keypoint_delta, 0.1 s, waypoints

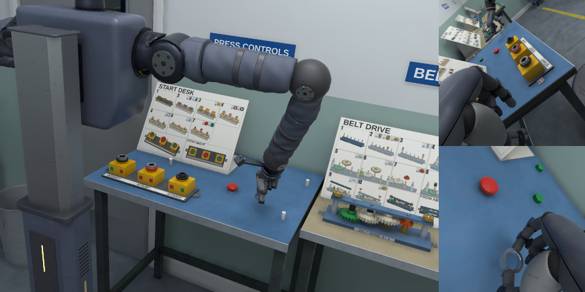R 186 652 1174, 0 100 0, 1 0 100, 16, tips 17 25 107, 17 67 108, 7 45 63, -10 42 56, -22 42 51. L -525 529 1528, 22 97 -13, -83 26 49, 19, tips 15 -23 125, 15 -70 125, 6 -43 74, -10 -41 66, -22 -39 59. Camera 700, 3 38 93, 100 -8 0

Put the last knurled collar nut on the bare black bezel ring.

R455473523500499514500500484t500508496i501489495m500499501r500499501l500500500 L500500500496501503504499498t500500500i500501500m500500499r500500499l500500499
